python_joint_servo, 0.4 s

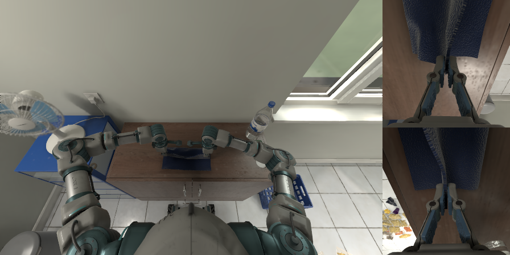R joints 66 30 -75 108 69 -98 -15, 435 -86 875, 1 0 -100, 100 -3 1, 3. L joints 88 41 -101 110 82 -78 -21, 442 154 876, 0 0 -100, -100 3 0, 4. Torso joints 365. Base. Head 0 55. Camera 81 1 1658, 57 0 -82, 0 -100 0
right.servo_j([1.154, 0.526, -1.307, 1.880, 1.197, -1.705, -0.263])
right.gripper.move(0.003)
left.servo_j([1.529, 0.716, -1.761, 1.923, 1.426, -1.361, -0.372])
left.gripper.move(0.004)
torso.move(0.365)
base.move(0.000, 0.000, 0.000)
head.move(-0.001, 0.960)

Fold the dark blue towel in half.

right.servo_j([1.090, 0.544, -1.375, 1.941, 1.127, -1.647, -0.203])
right.gripper.move(0.001)
left.servo_j([1.461, 0.742, -1.812, 1.997, 1.322, -1.307, -0.299])
head.move(0.001, 0.961)
